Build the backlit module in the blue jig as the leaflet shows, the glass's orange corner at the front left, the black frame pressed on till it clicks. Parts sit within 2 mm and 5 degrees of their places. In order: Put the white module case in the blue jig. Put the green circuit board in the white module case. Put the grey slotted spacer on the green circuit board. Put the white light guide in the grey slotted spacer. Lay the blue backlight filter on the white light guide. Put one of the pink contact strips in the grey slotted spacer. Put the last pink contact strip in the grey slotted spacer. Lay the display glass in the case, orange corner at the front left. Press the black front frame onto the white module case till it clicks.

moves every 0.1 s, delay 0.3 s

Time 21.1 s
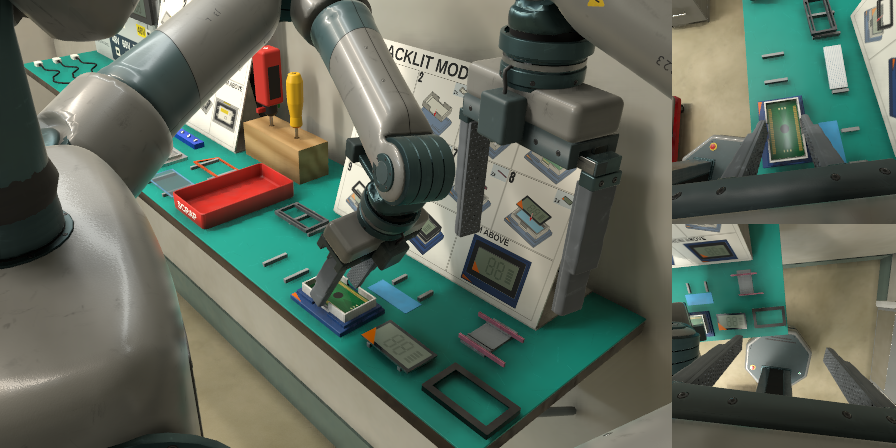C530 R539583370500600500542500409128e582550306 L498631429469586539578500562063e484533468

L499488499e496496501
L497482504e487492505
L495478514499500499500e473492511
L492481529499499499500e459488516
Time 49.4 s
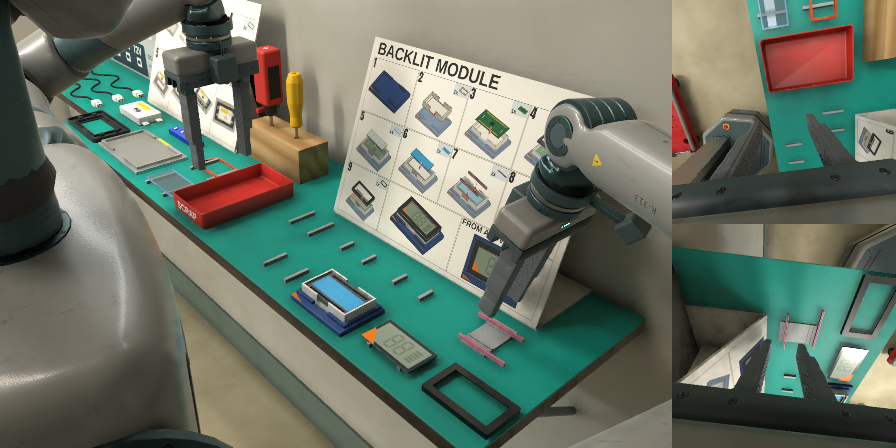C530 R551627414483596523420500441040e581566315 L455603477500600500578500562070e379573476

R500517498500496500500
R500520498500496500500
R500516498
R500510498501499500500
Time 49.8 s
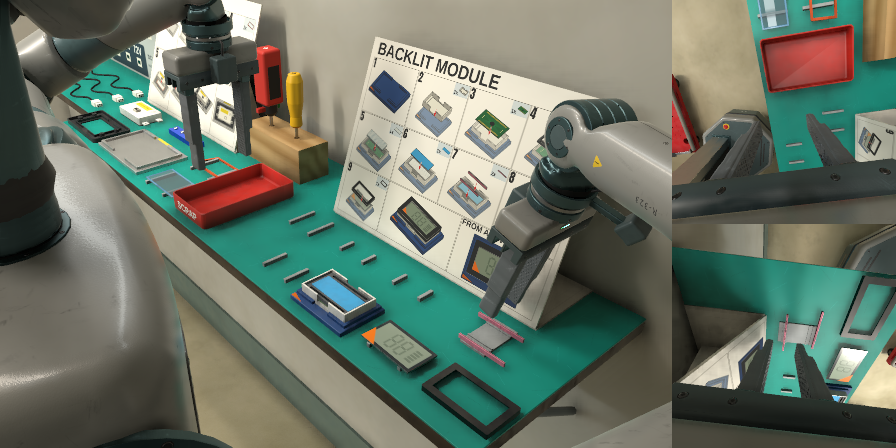C530 R551628414483596523420500440020e581566315 L455603477500600500578500562070e379573476

R500506498
R500503499
hold
hold
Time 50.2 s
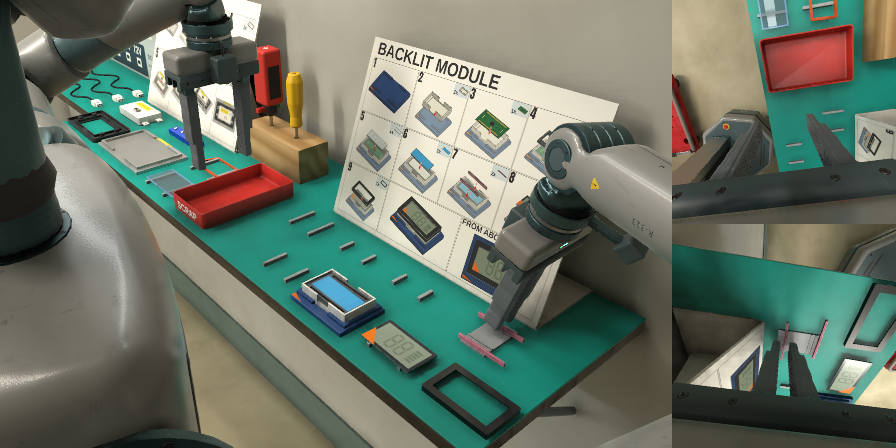C530 R551634413482596523422500437014e581570314 L455603477500600500578500562070e379573476

hold
R499499498500500500486
hold
hold
hold
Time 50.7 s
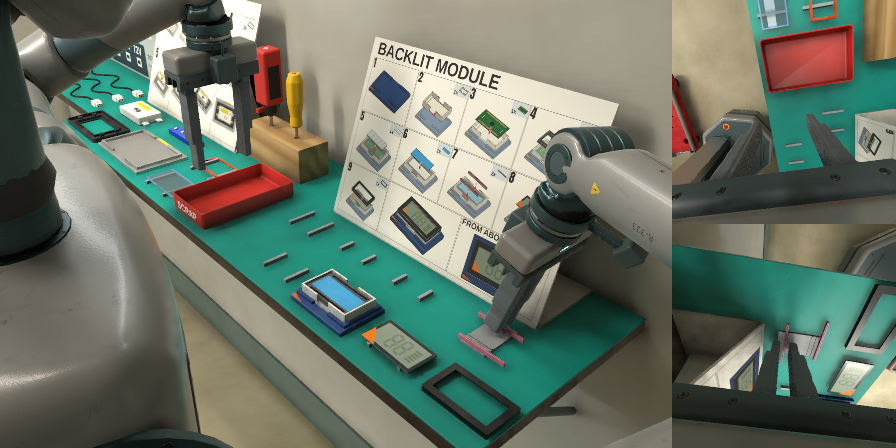C530 R551634414482596523422500437014e581571314 L455603477500600500578500562070e379573476

hold
hold
R499493499
R499487499
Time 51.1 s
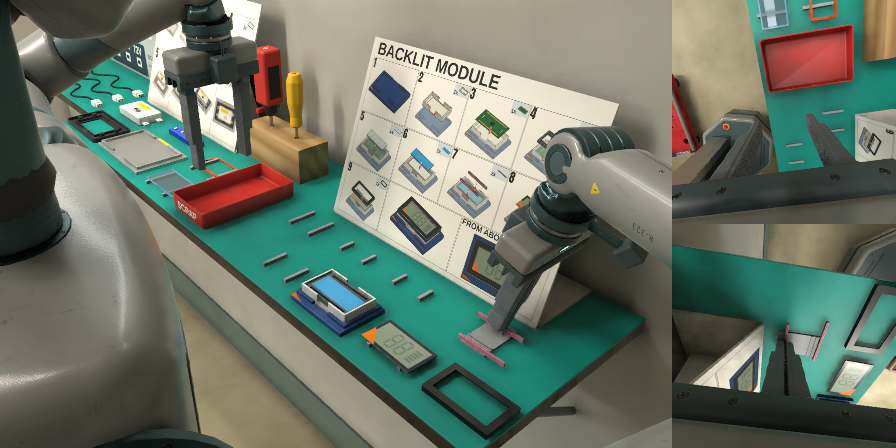C530 R551634414482596523422500437002e581571314 L455603477500600500578500562070e379573476

R497476500499500501500
R492471501498500501500
R477473507496500502500
R461480513495500503500
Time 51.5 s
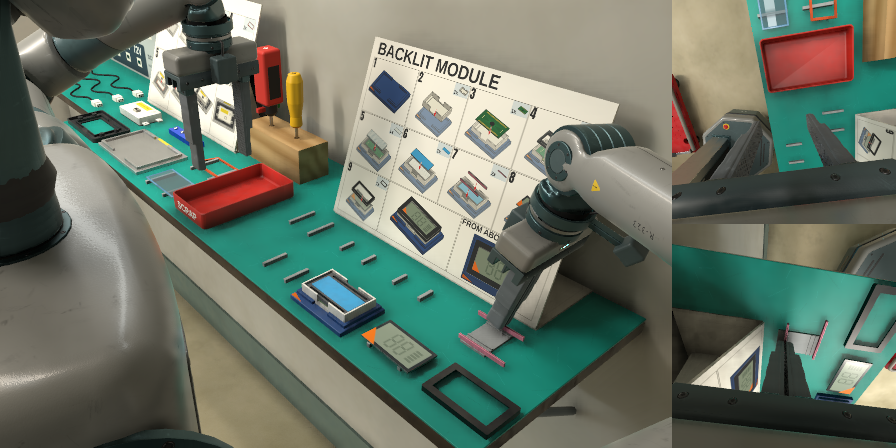C530 R551633414481596523422500437002e581570314 L455603477500600500578500562070e379573476

R448489518494500503500
R442495520494501503500
R440498520495501503500
R439499520495501504500
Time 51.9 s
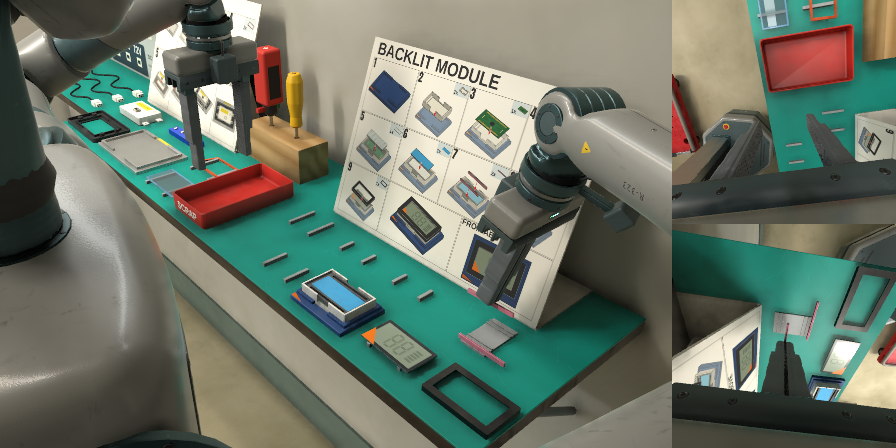C530 R545624416479596519422496437002e578564320 L455603476500600500578500562070e379573476

R439499520495500504500
R441499520495500504500
R446501518495500504500
R454504516496501503500
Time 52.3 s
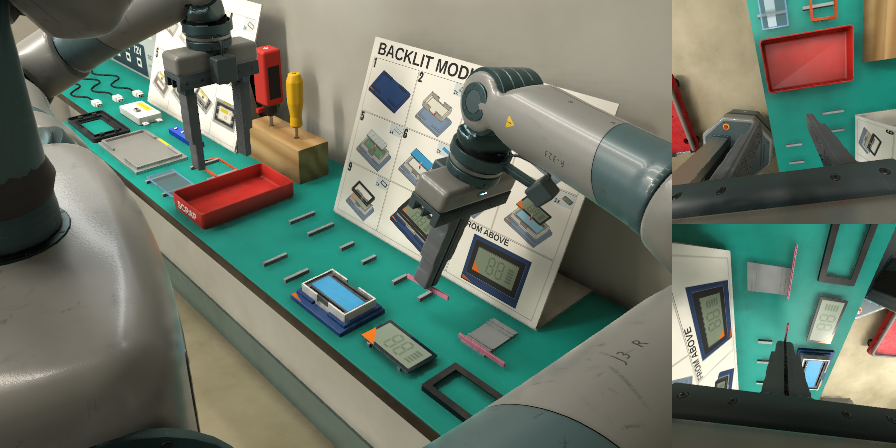C530 R525623423476596513422489439002e570563334 L455603477500600500578500562070e379573476

R467508511
R479511506499500502500
R490509502499500501500
hold
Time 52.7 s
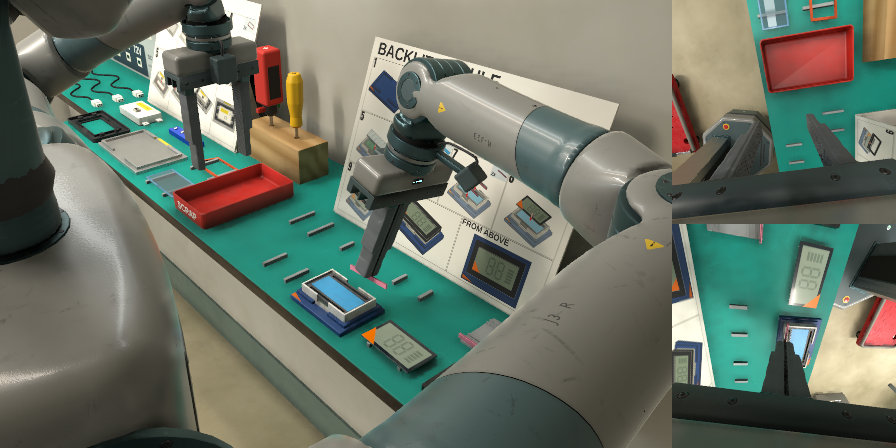C530 R507624429472596507422481440002e560563347 L455603477500600500578500562070e380573476

hold
hold
hold
R501500500
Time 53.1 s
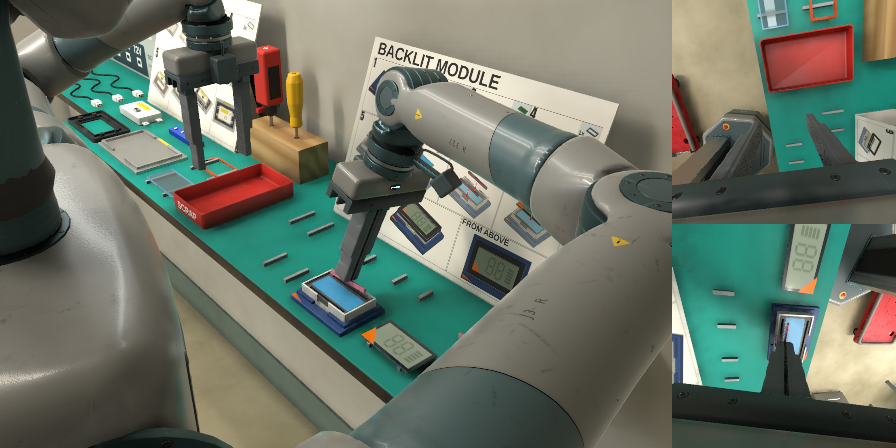C530 R502627431471595505422479440002e557565350 L455603477500600500578500562070e380573476

R503501502
R503503502
R502504500
R500504499
R500504498
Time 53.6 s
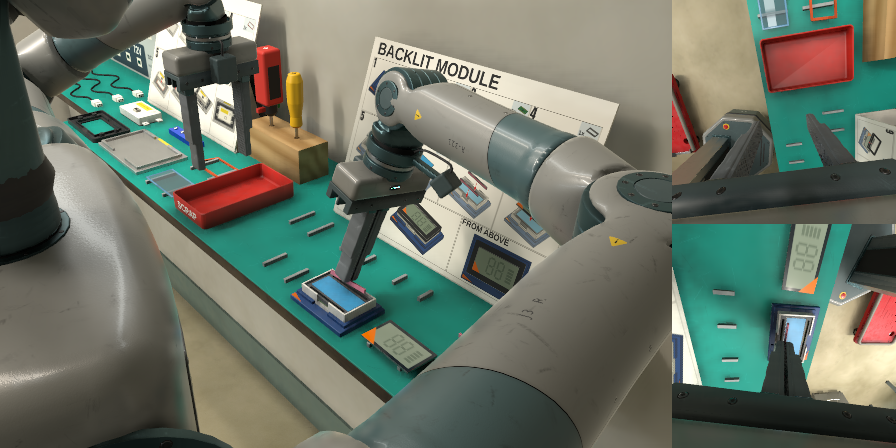C530 R502628432471595505422479440002e557566350 L455603477500600500578500562070e380573476

hold
R500501499
R500500500
R501500500
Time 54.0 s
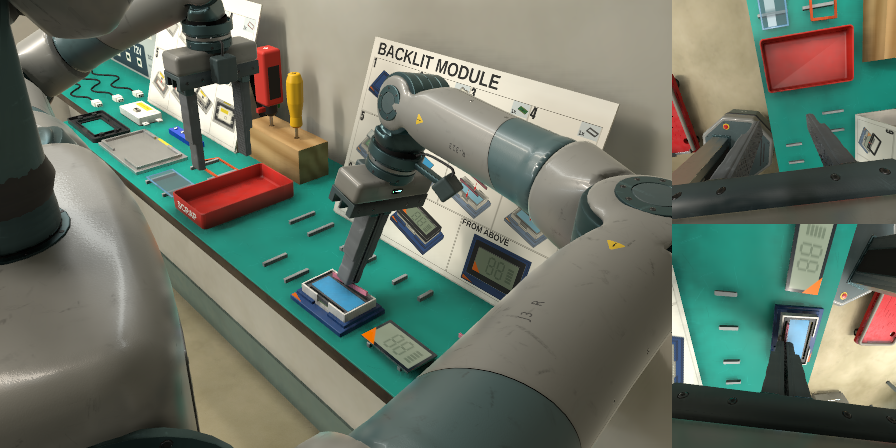C530 R502629432471595505422479440002e556567350 L455603477500600500578500562070e380573476

R500500500
R499499500501499500500
R498500500504499499500
R498500499508499498500e509497490
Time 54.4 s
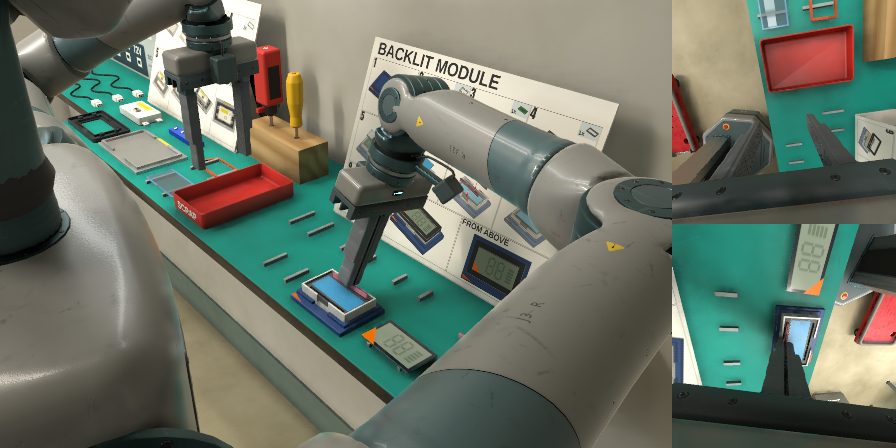C530 R503630432471595505422479440002e556567350 L455603477500600500578500562070e380573476

R499501498511500495500
R499500497512500492500
R499500497509500493500
hold
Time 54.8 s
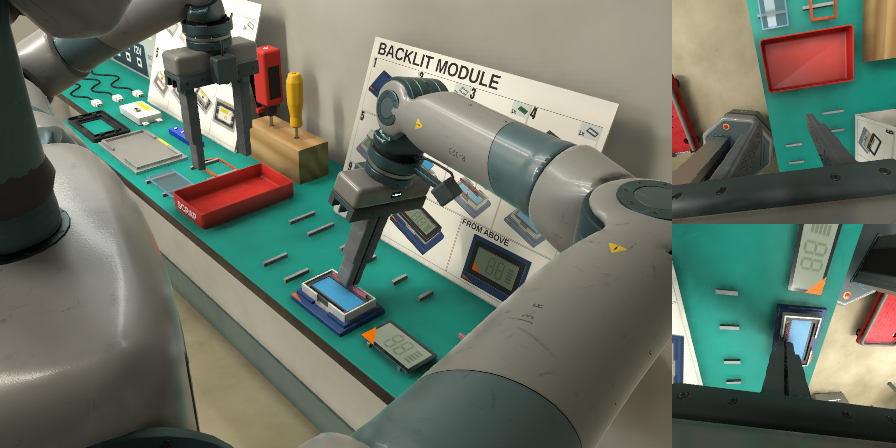C530 R502630433471595508423482439002e557567350 L455603477500600500578500562070e380573476

hold
hold
hold
hold
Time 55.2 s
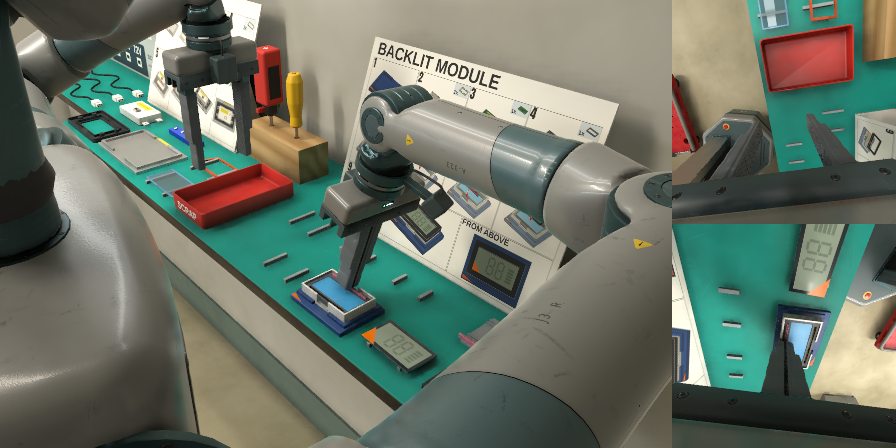C530 R502631432479596519422495438002e560564346 L455603477500600500578500562070e380573476

R499499499500500500514
R499499499500500500508
R500498499
R501492498
R503485497
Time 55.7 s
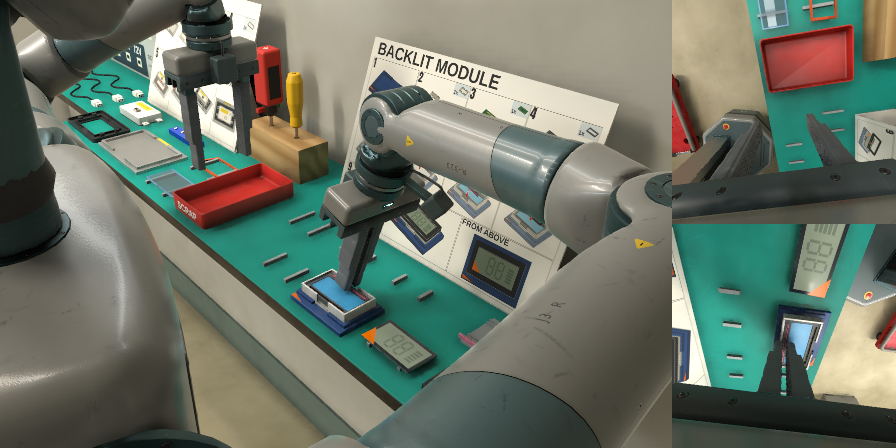C530 R502631432479596519422495438016e560564346 L455603477500600500578500562070e380573476

R511482490
R521482483501500499500
R533487474
R543492468501500499522
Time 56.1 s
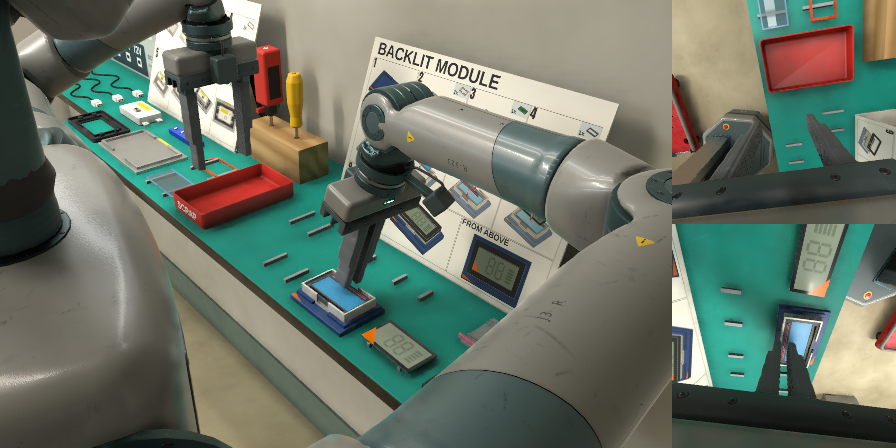C530 R503629432479596519422495438010e561563346 L455603477500600500578500562070e380573476

R548497464501500499500
R549499462501500499500
R549499462502500499500
R549499462
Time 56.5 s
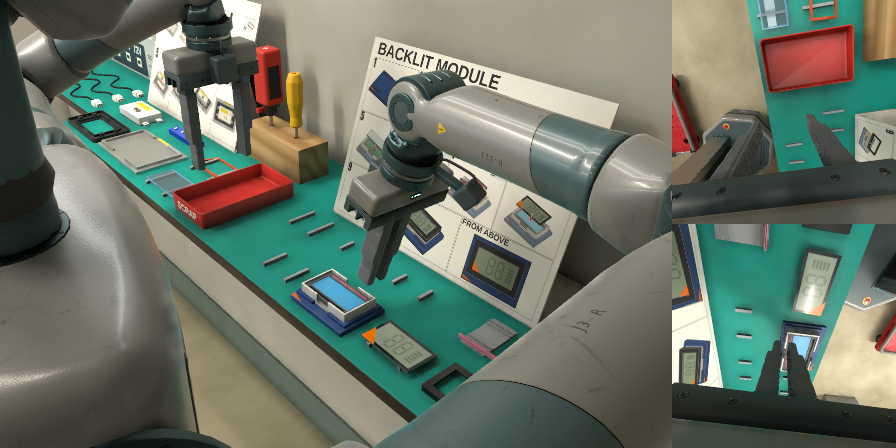C530 R512624425480596520422496438024e568560337 L455603477500600500578500562070e380573476

R546500465501500499500
R541501468
R532505475500500499500
R523507482
